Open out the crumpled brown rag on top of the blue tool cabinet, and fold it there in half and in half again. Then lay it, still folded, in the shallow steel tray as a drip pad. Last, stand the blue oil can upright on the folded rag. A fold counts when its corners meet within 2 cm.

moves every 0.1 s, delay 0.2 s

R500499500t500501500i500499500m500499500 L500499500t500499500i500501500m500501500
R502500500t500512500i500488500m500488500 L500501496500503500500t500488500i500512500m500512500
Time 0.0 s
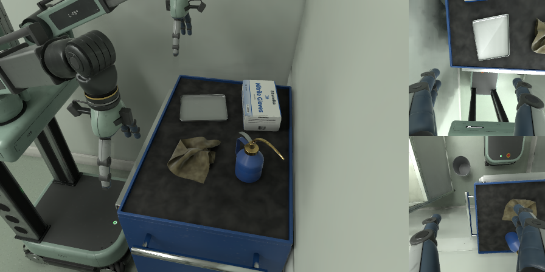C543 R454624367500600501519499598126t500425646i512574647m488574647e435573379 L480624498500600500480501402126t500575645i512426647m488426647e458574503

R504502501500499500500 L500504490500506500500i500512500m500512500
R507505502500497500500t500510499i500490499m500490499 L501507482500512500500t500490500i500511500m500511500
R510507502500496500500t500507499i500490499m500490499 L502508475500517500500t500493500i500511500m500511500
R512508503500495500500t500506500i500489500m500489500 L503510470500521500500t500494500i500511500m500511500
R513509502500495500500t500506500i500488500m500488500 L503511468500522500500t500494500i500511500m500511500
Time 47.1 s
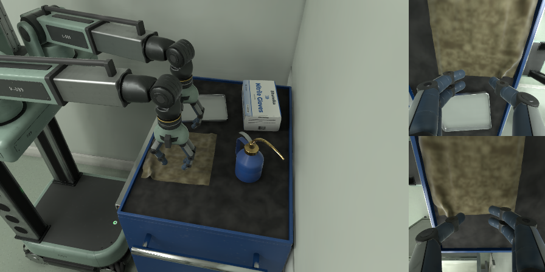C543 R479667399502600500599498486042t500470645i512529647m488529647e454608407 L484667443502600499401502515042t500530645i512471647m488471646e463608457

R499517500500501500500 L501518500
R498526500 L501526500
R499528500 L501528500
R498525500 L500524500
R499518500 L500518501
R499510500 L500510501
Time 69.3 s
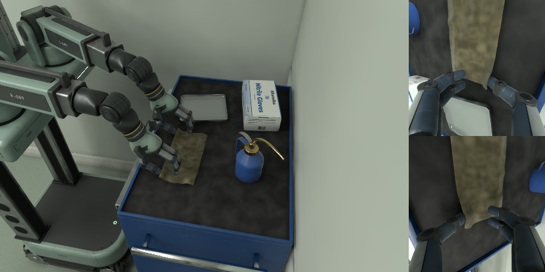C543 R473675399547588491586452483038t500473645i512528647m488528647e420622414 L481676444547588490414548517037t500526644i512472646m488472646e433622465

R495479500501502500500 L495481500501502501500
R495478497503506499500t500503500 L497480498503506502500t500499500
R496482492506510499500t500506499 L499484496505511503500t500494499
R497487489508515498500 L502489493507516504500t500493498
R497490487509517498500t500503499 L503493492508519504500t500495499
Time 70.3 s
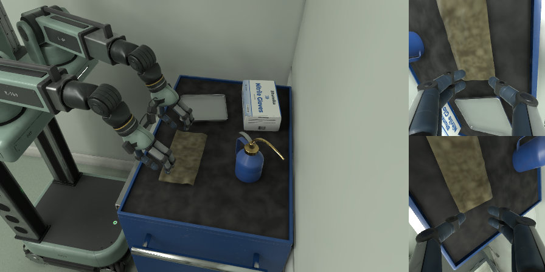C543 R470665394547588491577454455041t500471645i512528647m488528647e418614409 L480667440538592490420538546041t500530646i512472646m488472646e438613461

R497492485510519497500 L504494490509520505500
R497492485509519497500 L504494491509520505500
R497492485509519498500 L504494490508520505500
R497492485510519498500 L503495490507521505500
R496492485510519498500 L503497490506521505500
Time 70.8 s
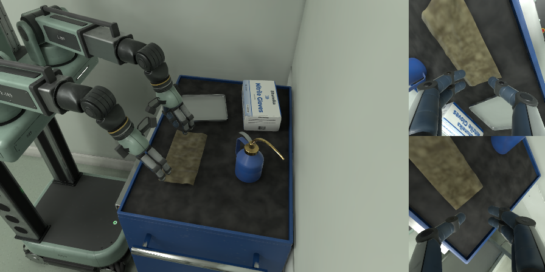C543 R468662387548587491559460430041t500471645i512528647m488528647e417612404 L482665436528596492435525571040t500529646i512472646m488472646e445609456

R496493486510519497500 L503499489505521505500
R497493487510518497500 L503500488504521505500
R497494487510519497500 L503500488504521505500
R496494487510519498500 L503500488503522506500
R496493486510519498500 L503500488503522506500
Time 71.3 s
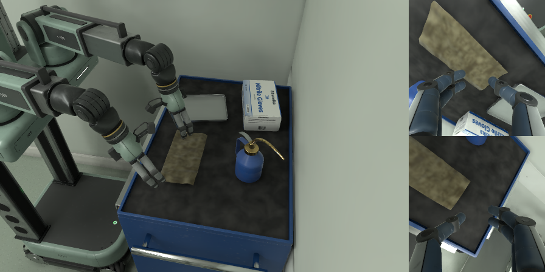C543 R467660381548587490536470412041t500471645i512528647m488528647e416610399 L483664431519598494458514590040t500529646i512472646m488472646e451607450

R496493486510519498500 L502500488503522506500
R496493487510518497500 L502501488503521505500
R496493487510518497500 L502501487503521506500
R496493486510519497500 L503501487503521506500
R497493486510519498500 L503500488503521506500
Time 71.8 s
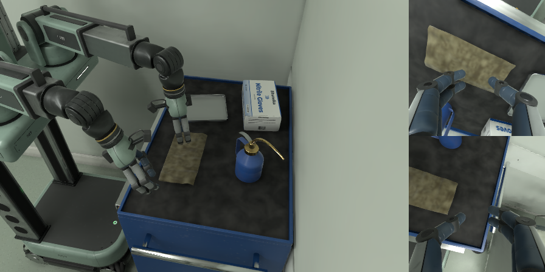C543 R465657374548587490507485401041t500471645i512528647m488528647e414607394 L484665425509599494490507599040t500529646i512472646m488472646e459607444

R497494488509517498500 L502500489503519505500
R497495490508514498500 L501499491503516504500
R498496494 L501499494502511502500
hold
R499498500501502500500
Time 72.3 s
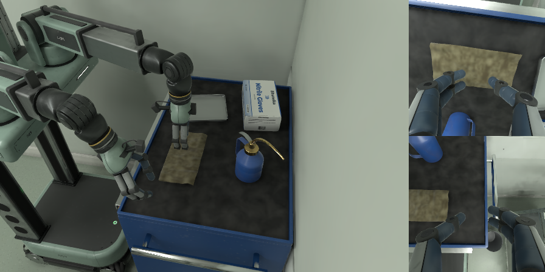C543 R463655369549587490484497401041t500471645i512528647m488528647e414606390 L484665421500600497515503599040t500529646i512472646m488472646e464607438

hold
hold
hold
L500506500t500507500i500493500m500493500
L500513499
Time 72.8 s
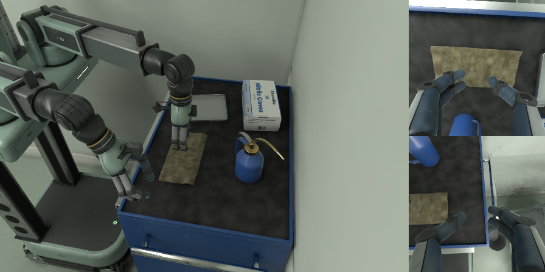C543 R463655369549587490480500402041t500471645i512528647m488528647e413606390 L484665420500600498520502598040t500529646i512472646m488472646e465607437

L499521498
L499524497
L499524498500501500500
L500521498
L500518500
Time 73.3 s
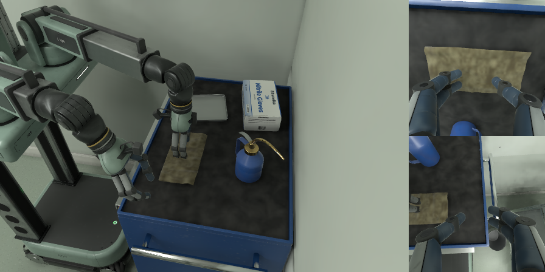C543 R463655369549587490480500402041t500471645i512528647m488528647e413606390 L484672419499600498520502598053t500536646i512465646m488465646e465612436

L499513500
L499508501
hold
L500501501
hold
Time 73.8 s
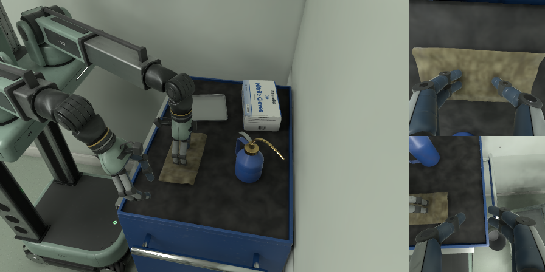C543 R463655369549587490480500402041t500471645i512528647m488528647e413606390 L484678419500600498521502598054t500536645i512465646m488465646e464618436

hold
Lt500495500i500505500m500505500
hold
Lt500495500
Lt500495500i500505500m500505500
Lt500495500
Lt500495500i500505500m500504500
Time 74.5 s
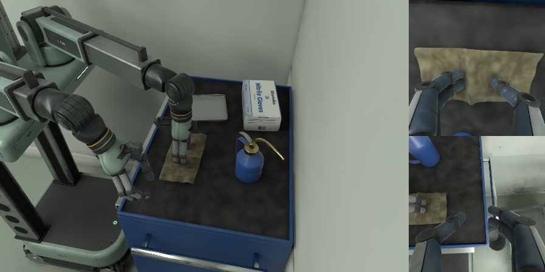C543 R463655369549587490480500402041t500471645i512528647m488528647e413606390 L484678419500600498521502598046t500532645i512469646m488469646e464618436

Lt500495500i500505500m500504500
Lt500495500m500504500
Lt500495500i500504500m500504500
Lt500495500i500504500m500504500
Lt500495500i500504500m500504500
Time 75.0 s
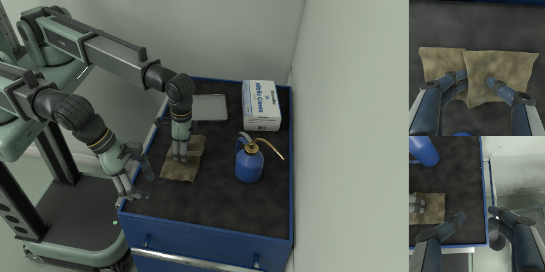C543 R463655369549587490480500402041t500471645i512528647m488528647e413606390 L484678419500600498521502598033t500525645i512476646m488475646e464618436

Lt500496500i500504500m500504500
Lt500496500i500504500m500504500
Lt500496500i500504500m500504500
Lt500496500i500504500m500504500
Lt500496500i500504500m500499500
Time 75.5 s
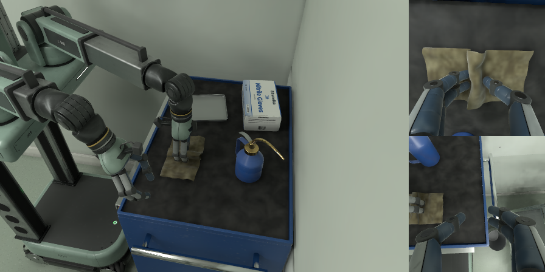C543 R463655369549587490480500402041t500471645i512528647m488528647e413606390 L484678419500600498521502598021t500519645i512481646m488481646e465618436

Lt500496500i500504500
Lt500496500i500504500
Lt500496500i500498500
Lt500497501
Lt500497501
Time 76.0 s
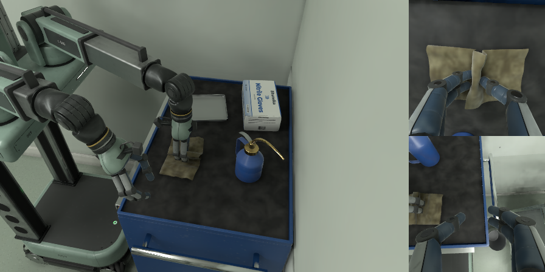C543 R463655369549587490480500402041t500471645i512528647m488528647e413606390 L484678419500600498521502598012t500513645i512487646m488481646e465618436

Lt500496501
Lt500496500
Lt500495500
Lt500495500
hold
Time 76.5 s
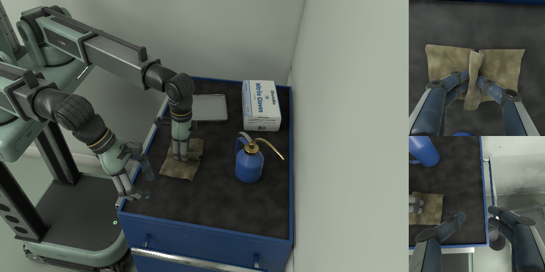C543 R463655369549587490480500402041t500471645i512528647m488528647e413606390 L484678419500600498521502598007t500506645i512484646m488481646e465618436

Lt500498499i500502500m500502500
L500498500499500501500t500494496i500507498m500507498
L500492500t500489494i500511497m500511497
L500482501497499501500t500489494i500511497m500510497
L500470501496499501500
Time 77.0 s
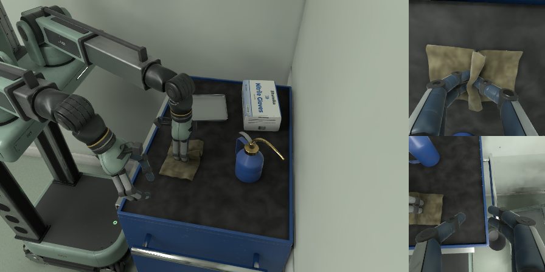C543 R463655369549587490480500402041t500471645i512528647m488528647e413606390 L484678419499600498521503598000t500500643i512486646m488485645e465617436

R500499500 L501463502493499501500t500489494i500510496m500508497
L501459502489500502500
L501459503486500503500
L501458504483500504500
L500460503483500504500
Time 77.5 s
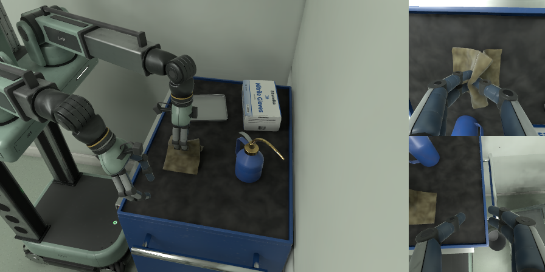C543 R463655368549587490480500402041t500471645i512528647m488528647e413606390 L484666419498599488520512597000t500500643i512487646m488486645e465609440

L500465503484500503500
L500473501488500502500
L500484501
L500492500
hold
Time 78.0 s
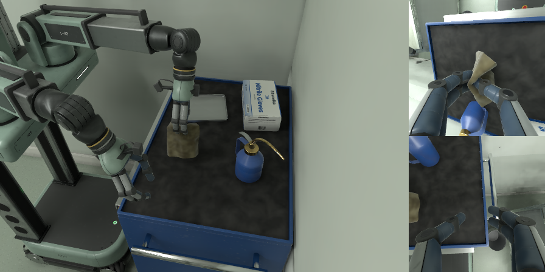C543 R463655368549587490480500402041t500471645i512528647m488528647e413606390 L484651419493594467519534592000t500500643i512486646m488486645e467597453

hold
hold
hold
hold
hold
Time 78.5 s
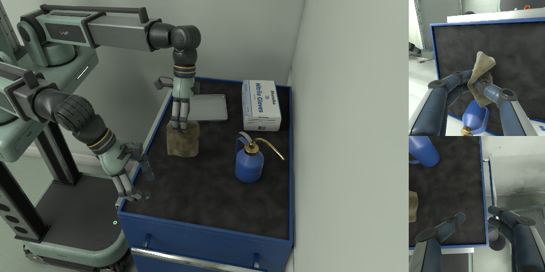C543 R463655368549587490480500402041t500471645i512528647m488528647e413606390 L484650419493594467519534592000t500500643i512486646m488486645e467597453

hold
hold
hold
hold
hold
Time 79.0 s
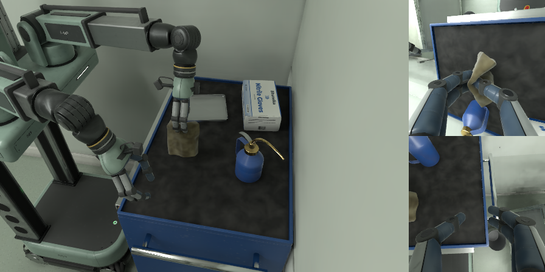C543 R463655368549587490480500402041t500471645i512528647m488528647e413606390 L484650419493594467519534592000t500500643i512486646m488486645e467597453

hold
hold
hold
hold
hold
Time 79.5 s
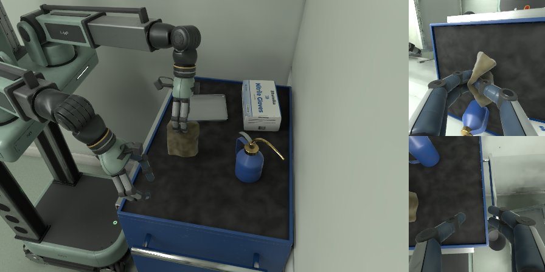C543 R463655368549587490480500402041t500471645i512528647m488528647e413606390 L484650419493594467519534592000t500500643i512486646m488486645e467597453

hold
L500499498492500502500
L500499494484500503500
L498499490477500504500
L496499483475500505500
R500499501 L494503470475500505500
L493509462476500505500
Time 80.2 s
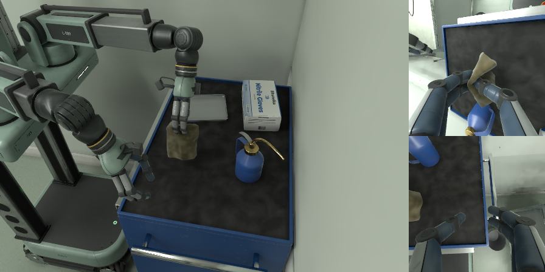C543 R463655368549587490480500402041t500471645i512528647m488528647e413606390 L484650415489585448517553583000t500500643i512486646m488486645e468602460

L496520484480500504500
L501530516485500503500
L507536542493499501500
L509537551500499500500
L509535550508500498500
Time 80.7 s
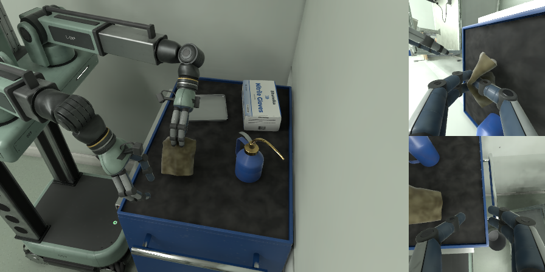C543 R463655368549587490480500402041t500471645i512528647m488528647e413606390 L483657410485568429514573567000t500500643i512486646m488486645e469614464

L508533545513500497500
L507529538517500497500
L506525531519500497500
L505518523517500497500
L504512516514500497500
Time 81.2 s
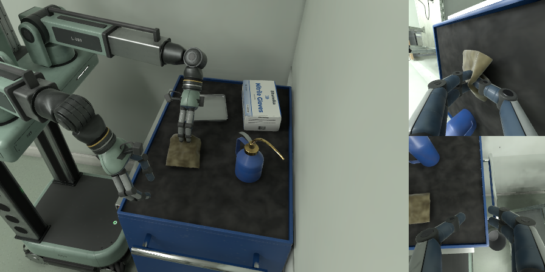C543 R463655369549587490480500402041t500471645i512528647m488528647e413606390 L486671429488577438515563576000t500500643i512486646m488486645e470623477

L502506510
hold
hold
hold
hold
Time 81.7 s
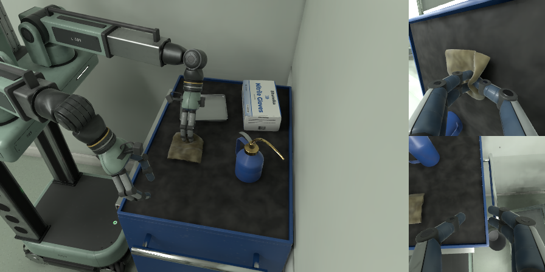C543 R463655369549587490480500402041t500471645i512528647m488528647e413606390 L487676435490586450517551585000t500500643i512486646m488486645e470623476

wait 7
L500490495506500499500
L499479490512500498500
L498465482518500497500
L497456478521500496500
L496449477523500495500
L495448478524500495500
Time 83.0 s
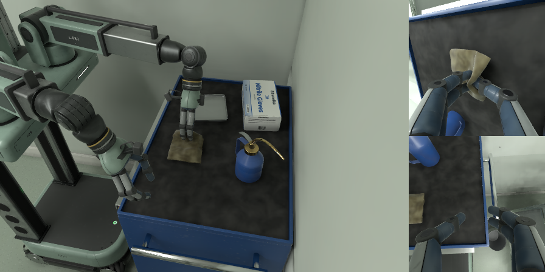C543 R463655369549587490480500402041t500471645i512528647m488528647e413606390 L487671432491591460518541589000t500500643i512486646m488486645e469616468

L495452481524500495500
L496459486523498496500
L497473491516489498500
L499486496509476499500
L500495499503460500500
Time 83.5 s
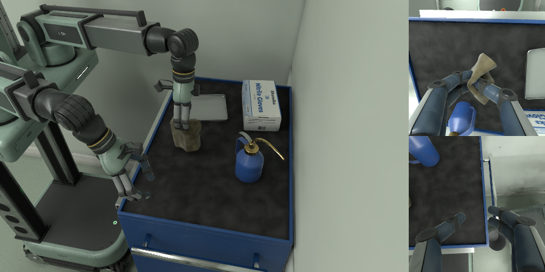C543 R463655369549587490480500402041t500471645i512528647m488528647e413606390 L486652425498600492519508598000t500500643i512486646m488486645e466595444

L500498501501447500500
L500499501500438500500
L500500501500433500500
L500500500500430500500
L500500500500429500500
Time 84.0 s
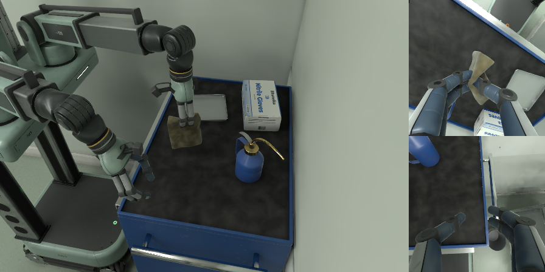C543 R463655369549587490480500402041t500471645i512528647m488528647e413606390 L485648424500600500464500593000t500500643i512487646m488486645e466592439

L500499500500429500500
L500499501500429500500
L500499501500428500500
L500499501500428499500
L500499500500429499500
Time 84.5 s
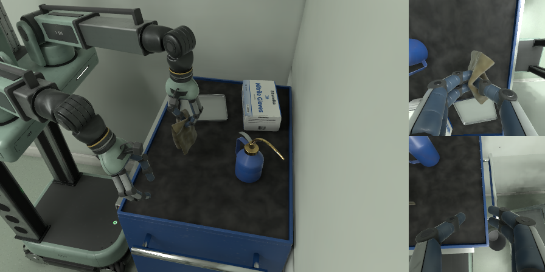C543 R463655369549587490480500402041t500471645i512528647m488528647e413606390 L485648424500600500400500509000t500500643i512487646m488486645e466592439

L500499500500430499500
L500499500499434500500
L500499501499439500500
L500499501500448500500
L500499501500459500500
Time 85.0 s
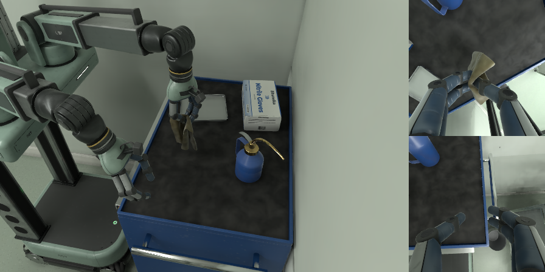C543 R463655369549587490480500402041t500471645i512528647m488528647e413606390 L484648424501600500431501427000t500500643i512487646m488486645e465592439

L500499500500474500500
L500499500500487500500
L500499501500495500500
hold
hold
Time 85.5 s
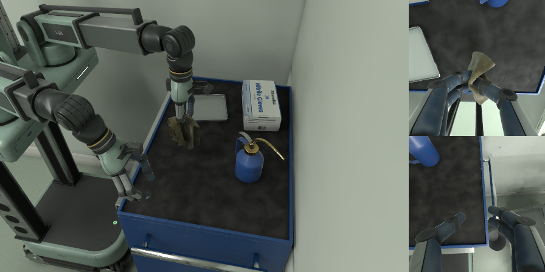C543 R463655369549587490480500402041t500471645i512528647m488528647e413606390 L484648424501600500479500402000t500500643i512487646m488486645e466592439

hold
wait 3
L499499498492500502500
L499500496484500503500
L498500495478500504500
L498500493475500505500
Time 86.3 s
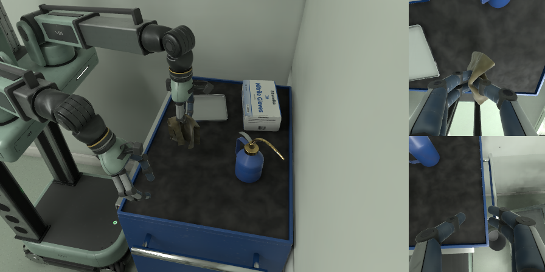C543 R463655368549587490480500402041t500471645i512528647m488528647e413606390 L484648423500600496480496402000t500500643i512487646m488486645e466592442

L498500492475500505500
L499500490475500505500
L498501488475500505500
L498502486474500505500
L497503484474499505500
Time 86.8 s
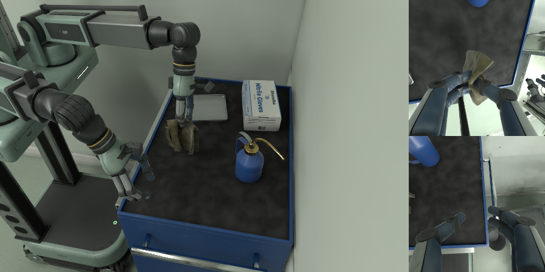C543 R463655369549587490480500402041t500471645i512528647m488528647e413606390 L483649419494594466481466408000t500500643i512487646m488486645e467596454

L497503481475499505500
L494506470479500504500
L493510465484500503500
L497520486490500502500
L504529517
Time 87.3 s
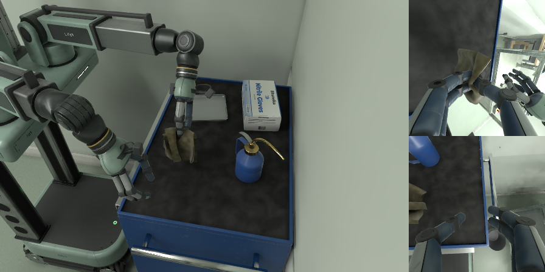C543 R463655369549587490480500402041t500471645i512528647m488528647e413606390 L482650411488576436485435426000t500500643i512487646m488486645e468606462

L508535542501500500500
L510537550505500499500
L509535549511500498500
L509534545515500497500
L508530539518500496500
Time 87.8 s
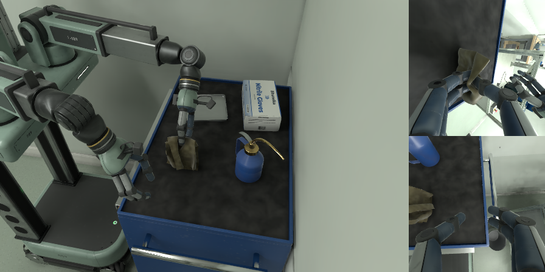C543 R463655369549587490480500402041t500471645i512528647m488528647e413606390 L483663418487572432486431429000t500500643i512487646m488486645e470620471

L506526531519500496500
L503520523519500496500
L501514515517500497500
L500507508512500498500
L500503504
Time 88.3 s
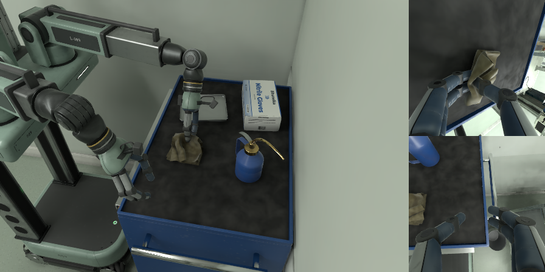C543 R463655369549587490480500402041t500471645i512528647m488528647e413606390 L486674431491586450483449416000t500500643i512487646m488486645e470622473

hold
hold
hold
hold
hold
hold
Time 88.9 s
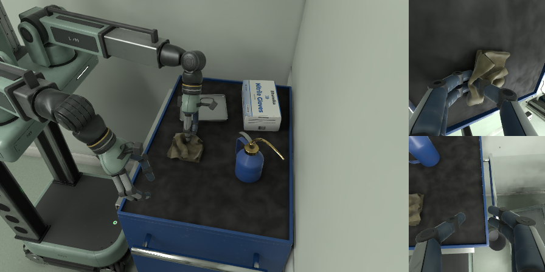C543 R463655369549587490480500402041t500471645i512528647m488528647e413606390 L486677434492591459482458411000t500500643i512487646m488486645e469621470

Lt500499498i500504498m500502499
Lt500517501i500493500m500492501
Lt500522502i500485501m500486502
Lt500526502i500484501m500486501
Lt500517501m500491501
hold
Li500496501m500496501
Lm500495501
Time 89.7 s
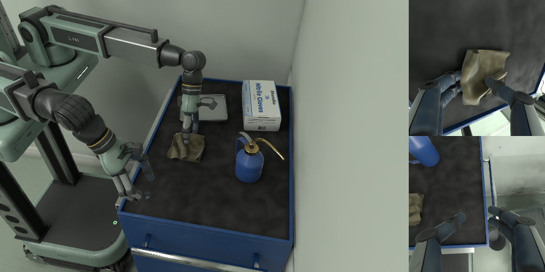C543 R463655369549587490480500402041t500471645i512528647m488528647e413606390 L486676434492591459482458411035t500526645i512474646m488474646e469621470

Li500496501
L500499501i500496501m500494501
L501495501502500499500
L501489501505500499500i500496501
L500482500510500498500
L500476498514500497500i500501500m500501500
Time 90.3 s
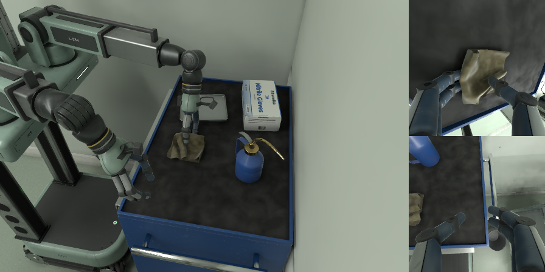C543 R463655369549587490480500402041t500471645i512528647m488528647e413606390 L486675434493592461482460410043t500530645i512470647m488469647e469619469

L498474495517500497500
L498475493519500496500m500503499
L498479491518500497500
L498483492515500497500
L499489495510500498500
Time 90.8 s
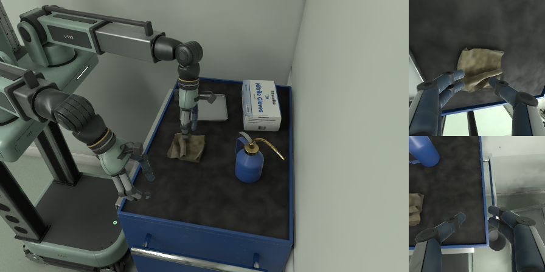C543 R463655369549587490480500402041t500471645i512528647m488528647e413606390 L486667433497598480481480404042t500530645i512470647m488470647e468610460

hold
hold
hold
hold
L500500499501506500500t500488500i500513500m500511500
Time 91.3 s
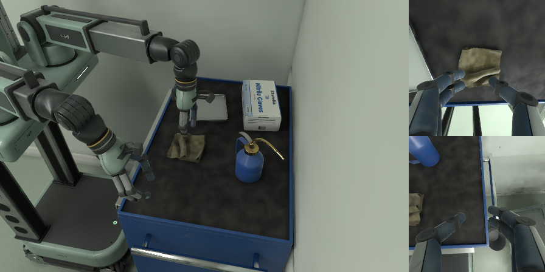C543 R463655369549587490480500402041t500471645i512528647m488528647e413606390 L486663431499600492480492402042t500530645i512470647m488471646e467605451

L500501497501512499500
L500502495501518499500t500489500i500512499m500511500
L500502493501522498500t500497499i500504499m500503500
L500502493501524498500t500490496i500508497m500507498
L501502493501524498500t500498500i500502500m500501500
L501503493501524498500t500494499i500505499m500505499
